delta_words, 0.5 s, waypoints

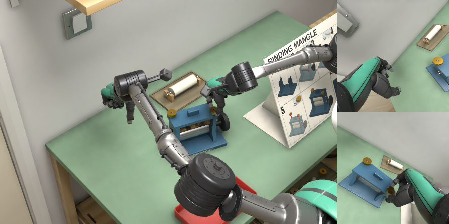R 142 1009 1043, 1 100 -1, -43 1 90, 12, tips 16 28 124, 16 66 125, 7 45 63, -10 43 55, -22 42 51. L -115 955 971, 0 100 0, 43 0 -90, 32, tips 15 -15 124, 15 -79 125, 6 -44 74, -10 -40 66, -22 -39 60. Base. Camera 1967, 0 70 71, 100 -1 0

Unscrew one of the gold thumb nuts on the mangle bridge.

R right 0 ccw 36 close 12t500511497i501490498m500500500r500500500l500500500 L right 0 close 1t500500500i500500500m500500500r500500500l500500500 B500500500
